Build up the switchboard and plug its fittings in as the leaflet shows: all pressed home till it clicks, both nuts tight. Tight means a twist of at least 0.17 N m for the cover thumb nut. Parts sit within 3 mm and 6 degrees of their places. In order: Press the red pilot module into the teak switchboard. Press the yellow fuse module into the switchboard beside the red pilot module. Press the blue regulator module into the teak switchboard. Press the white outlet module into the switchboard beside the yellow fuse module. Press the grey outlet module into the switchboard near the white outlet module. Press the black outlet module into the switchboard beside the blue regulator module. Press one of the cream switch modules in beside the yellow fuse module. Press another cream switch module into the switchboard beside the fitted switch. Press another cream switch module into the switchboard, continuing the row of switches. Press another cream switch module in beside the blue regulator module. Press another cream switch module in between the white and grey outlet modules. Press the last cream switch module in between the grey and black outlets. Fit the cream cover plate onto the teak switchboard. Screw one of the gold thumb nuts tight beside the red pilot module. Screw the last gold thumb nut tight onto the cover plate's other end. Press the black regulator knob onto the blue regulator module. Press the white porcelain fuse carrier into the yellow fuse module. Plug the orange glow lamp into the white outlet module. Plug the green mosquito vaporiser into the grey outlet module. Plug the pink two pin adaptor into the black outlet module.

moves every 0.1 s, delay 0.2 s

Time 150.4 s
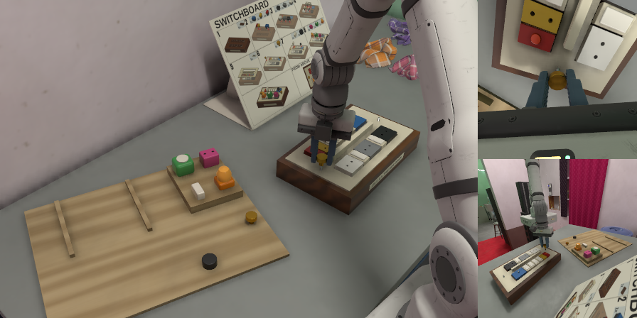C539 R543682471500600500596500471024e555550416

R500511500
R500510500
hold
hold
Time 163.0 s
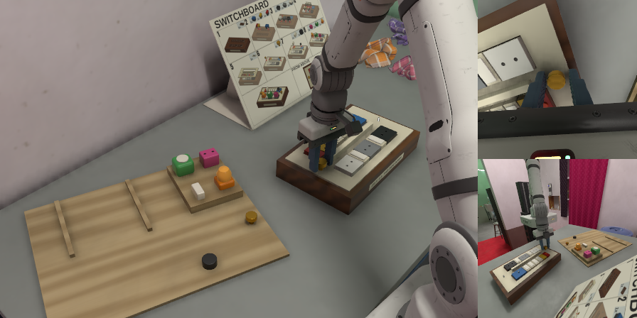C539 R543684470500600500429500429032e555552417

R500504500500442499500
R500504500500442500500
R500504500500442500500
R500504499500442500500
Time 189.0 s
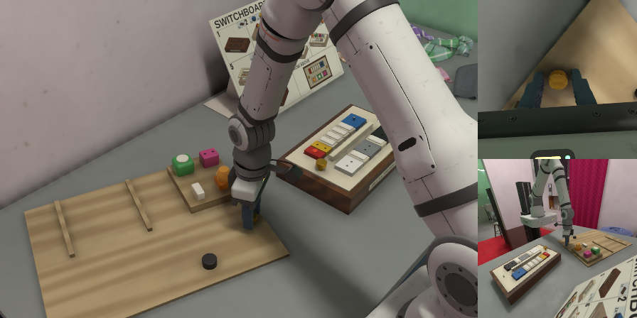C539 R504697441500600500468500405038e527555409

hold
R500504500
hold
hold
hold
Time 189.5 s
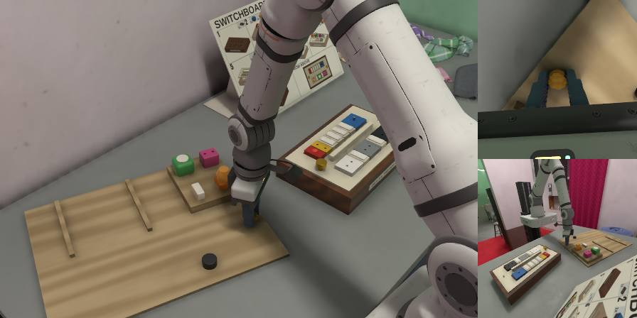C539 R504697441500600500468500405024e527555409

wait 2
R501492501500497500500
R503479503500493500500
R511467510500489501500
R520464518500485500500
R530470528500482500500
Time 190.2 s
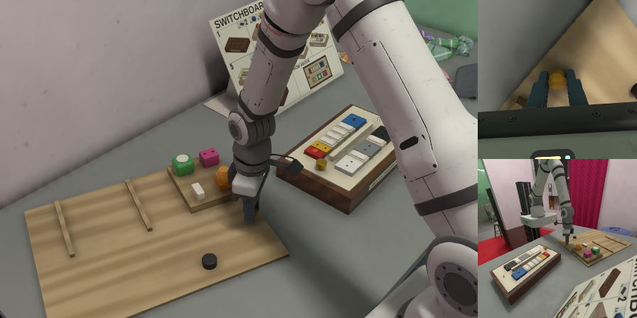C539 R505691442500600500474501404024e531550405

R537480535500481500500
R542491539500482500500
R544498542500482499500
R544502542500481499500
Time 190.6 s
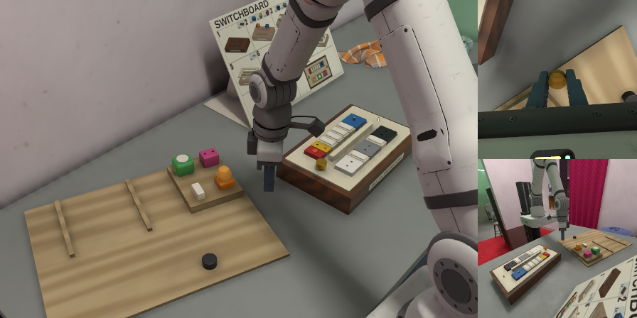C539 R515679452499600500495500400024e540545405

R544504541500481499500
R544504541500481500500
R545504541501481500500
R544502542501481500500
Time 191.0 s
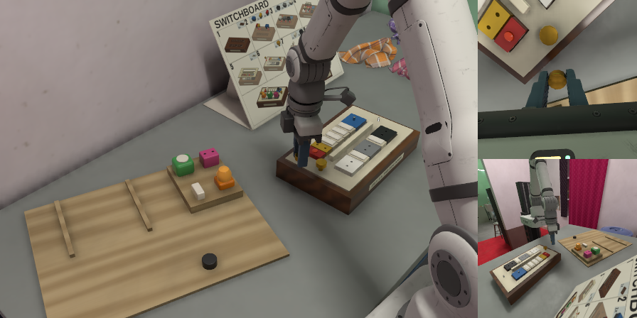C539 R533678469500600500521500402024e550548413

R544502541501481500500
R543502541500481499500
R543503540500481499500
R542503540500481500500
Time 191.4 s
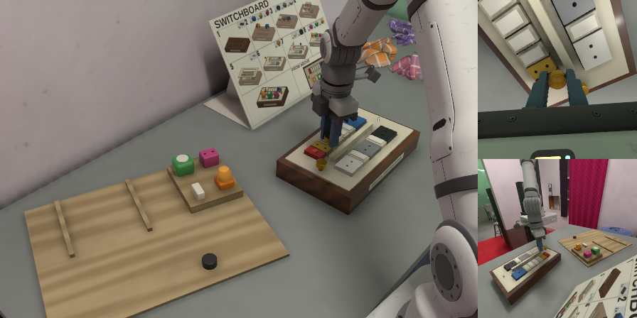C539 R553677488499600500549500413024e562556423

R542502539501482500500
R542503539501482500500
R540505538501483500500
R535508533500485500500
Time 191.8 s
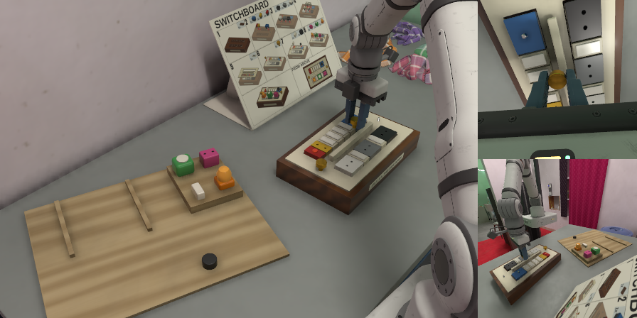C539 R568677502500600499567500426024e569563428

R529510526501489500500
R519512517501493499500
R510513510
R504510505500500500500
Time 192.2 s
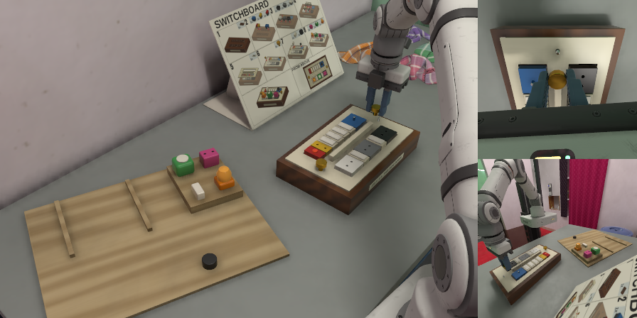C539 R583678517499600500582500443024e578576436

hold
hold
hold
hold
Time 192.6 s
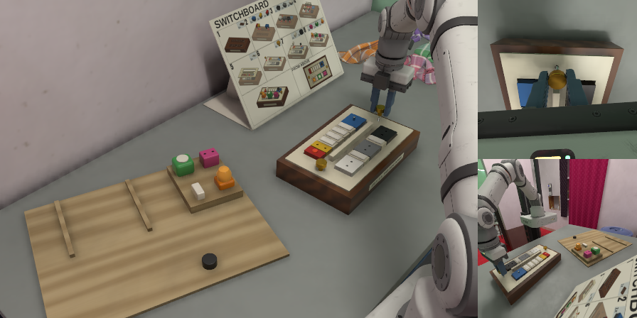C539 R585680519500600500583500444024e578578437

R500507501
R500510501
R500513501
R501513500
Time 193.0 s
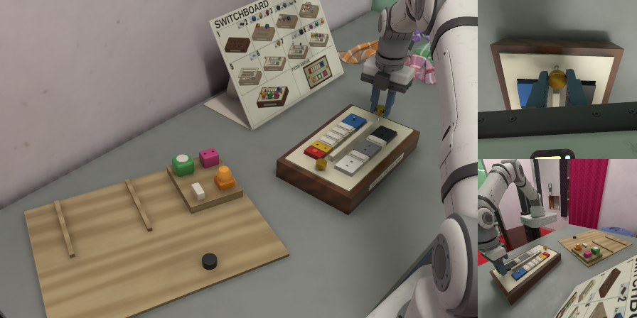C539 R585681519500600500583500444024e578579437

hold
R500506500
R500504500
hold
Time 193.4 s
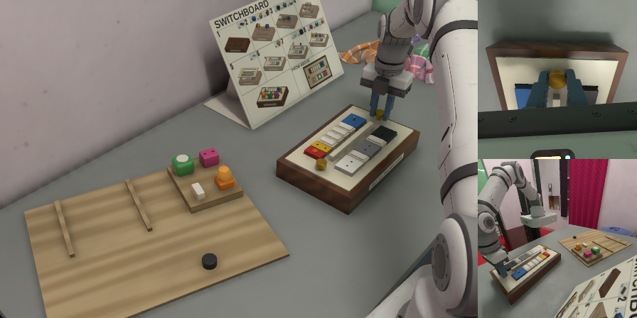C539 R585684519500600500583500444024e579581438

hold
R500505500
R500507500500503500500
R500507500500522500500
R500507500500542500500
R500507500500554500500
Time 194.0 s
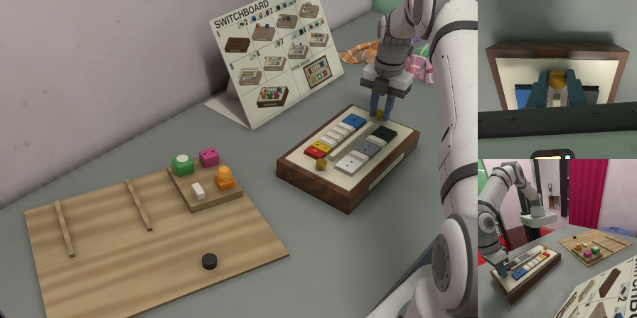C539 R585684519500600500576500435024e579581438

R500507500500557500500
R500507500499557500500
R500507500499557500500
R500506500500557500500
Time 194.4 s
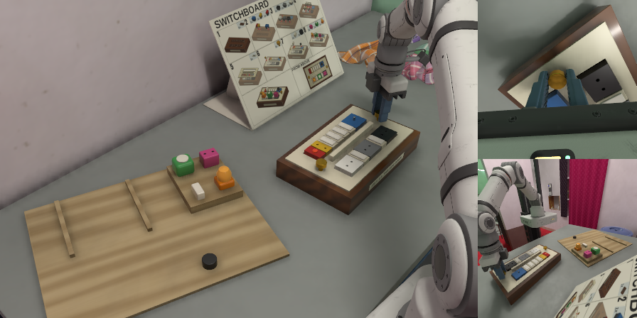C539 R585684519500600500510500401024e578581438

R500506500500557500500
R500506500500557500500
R500507500500557500500
R500507500500557500500
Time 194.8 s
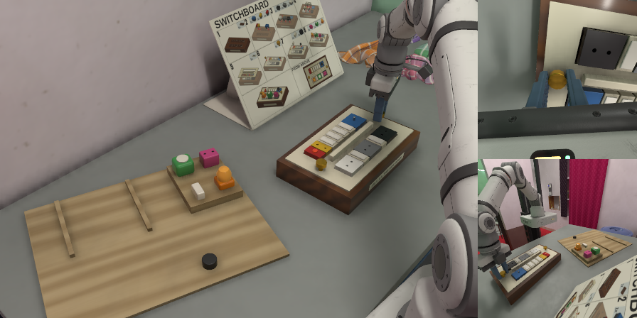C539 R585684519500600500445500417024e578581438

R500507500500557500500
R500507500500558500500
R500507500500558500500
R500507500500557500500
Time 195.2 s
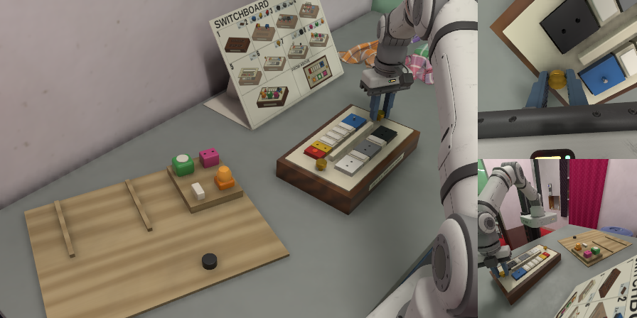C539 R585684519500600500402500480024e578581438

R500507500500557500500
R500507500500557501500
R500507500500557501500
R500507500500557500500
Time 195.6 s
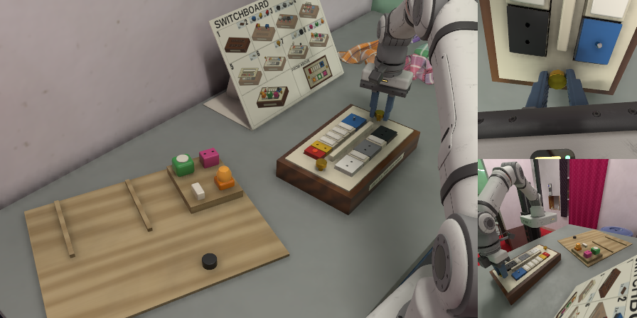C539 R585685519500600500417500556024e578582438

R500507500500557500500
R500506500500557500500
R500506500500557500500
R500506500500557500500
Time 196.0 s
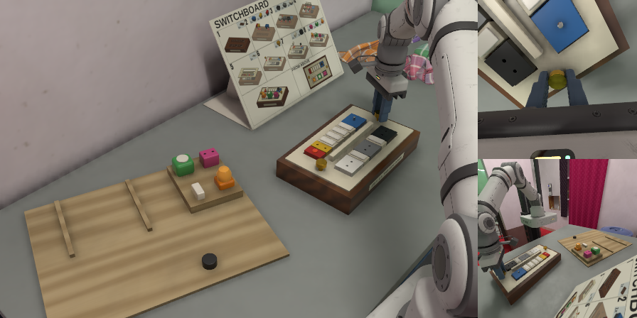C539 R585685519500600500491500600024e579581438

R500506500500558500500
R500506500500558500500
R499506500500557500500
R499506501500557500500
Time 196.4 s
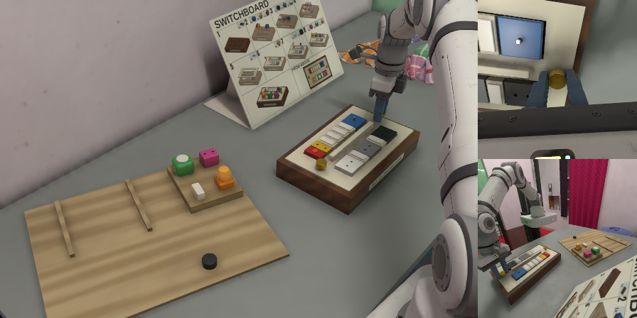C539 R585685519500600500557500582024e579581438

R500506501500553500500
R500506501500535500500
R500506501500515500500
hold
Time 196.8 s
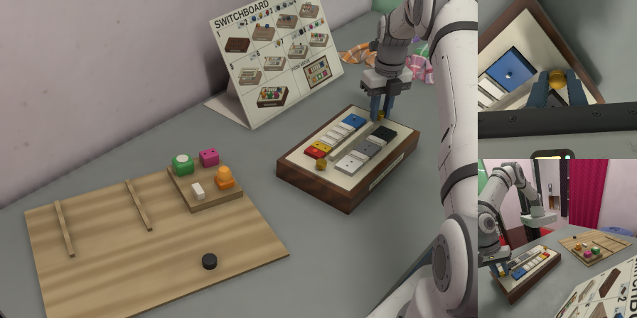C539 R585685519500600500598500519024e579582438

hold
R500501500
hold
hold
hold
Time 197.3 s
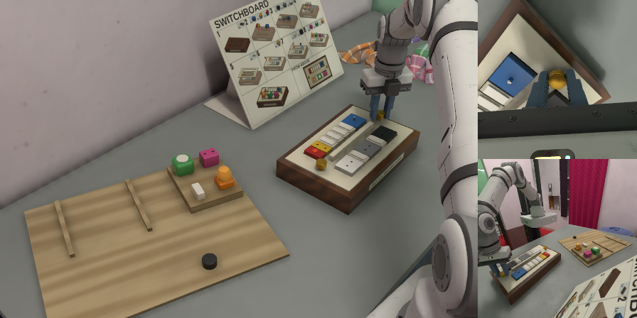C539 R585685519500600500599500517024e579581438

R500504501500493500515
R500506501501482500508
R500507500500466500500
R500506499500452500500
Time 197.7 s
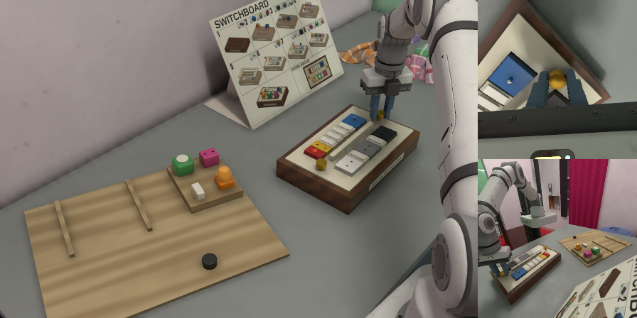C539 R585685519500600500598500520026e579581438

R500504499500444500500
R500503500500442500500
R500504500500442500500
R500504500500442500500
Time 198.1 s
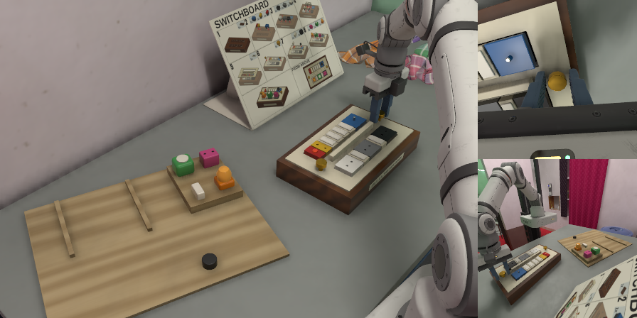C539 R585685519500600500570500571032e579581438

R500504499500443500500
R500503499500443500500
R500504500500442500500
R500504500500442500500
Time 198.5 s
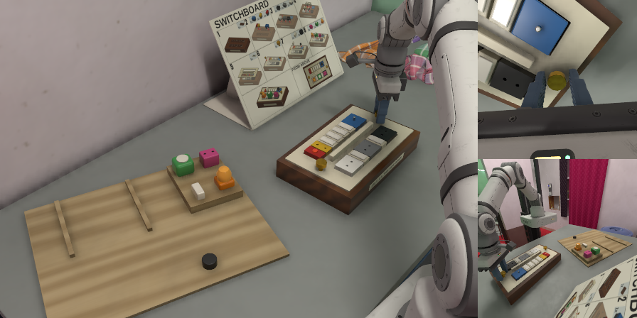C539 R585685519500600500487500599032e579581438

R500504500500442500500
R500504500500442500500
R500504500500442500500
R500504499500443500500
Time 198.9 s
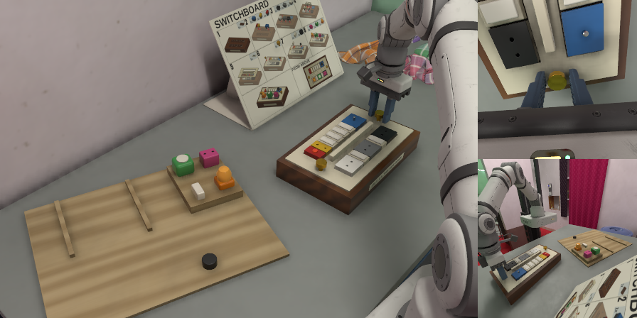C539 R585685519500600500426500567032e579581438

R500503499500443500500
R500503500500442499500
R500504500500442499500
R500504500500442500500
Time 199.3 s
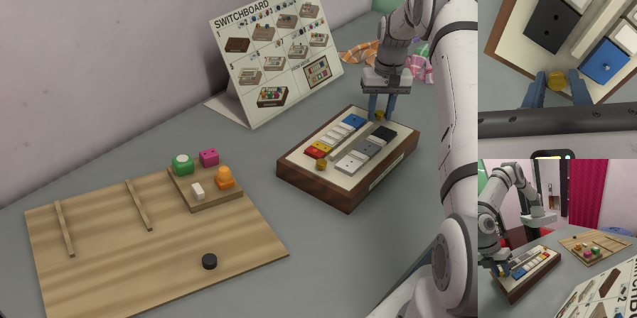C539 R585685519500600500401500483032e579582438

R501504500500442500500
R501503500500442500500
R500504500500442500500
R500503500500443500500
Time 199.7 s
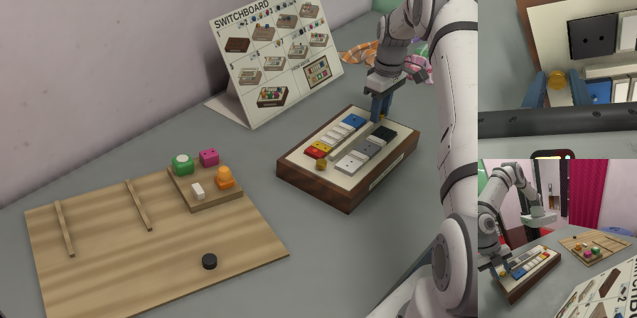C539 R585685519500600500445500417032e579582438

R500504500500443500500
R500503500500442500500
R500504500500442500500
R500503500500442500500
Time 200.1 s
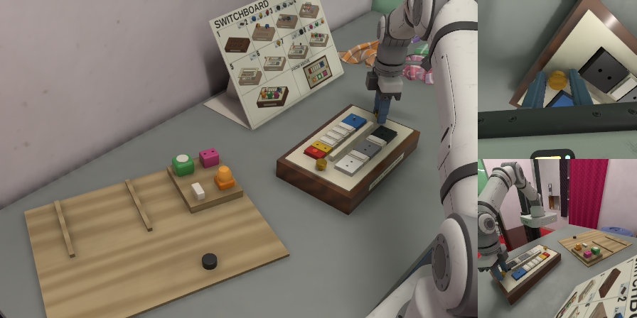C539 R585685519500600500521500402032e578582438

R500504500500442500500
R500504500500449500479
R500504500500486500500
R500503500500527500500
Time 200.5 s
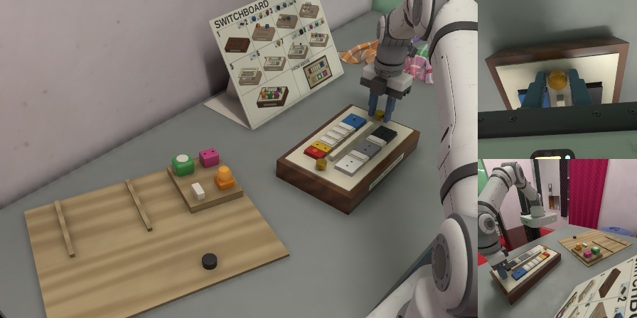C539 R585685519500600500585500448032e578582438

R500503500500551500500
R500503499501555500500
R500503499501555500500
R500503499500556500500
